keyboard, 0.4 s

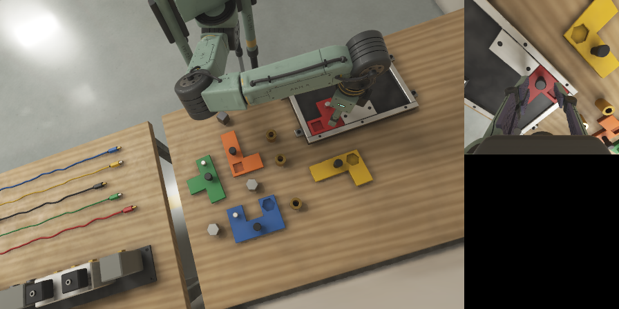R 187 688 320, 0 100 0, -49 0 -87, 46. Base. Camera 769, -16 94 29, 99 16 0

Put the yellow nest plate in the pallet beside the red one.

> a1 r18 s26 e16
